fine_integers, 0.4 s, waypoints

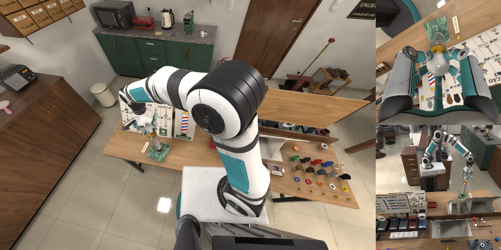R 372 422 341, 0 0 -100, 100 0 0, 45, tips 0 -30 145, 28 -9 146, 17 25 146, -18 25 146, -30 -9 146. Base. Camera 10 190 937, 54 2 -84, 3 -100 0
37227,42181,34063,22222,22182,-42,4464,0,-3007,14549,2840,-879,14576,1721,2470,14570,-1794,2502,14599,-2962,-887,14615,0,0,0

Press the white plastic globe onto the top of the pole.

37227,42181,34463,22317,22146,12,2908,0,-1430,13861,559,-187,13482,337,474,13478,-394,509,13507,-572,-191,13432,-38,-37,3
